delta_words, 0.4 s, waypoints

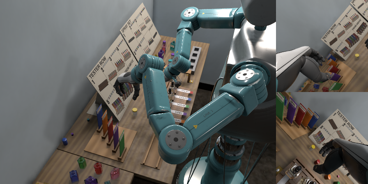R 87 896 969, 0 100 -1, -98 0 22, 42, tips 15 18 125, 23 76 125, 6 75 125. L -42 712 769, 0 100 0, 86 0 -51, 42, tips 15 -18 124, 24 -75 126, 6 -75 125. Base. Camera 1030, 0 67 74, 100 0 0

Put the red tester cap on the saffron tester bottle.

R left 39 down 72 away 50 ccw 7 open 1t500499500i500500500m500500500 L right 0 open 1t500500500i500500500m500500500
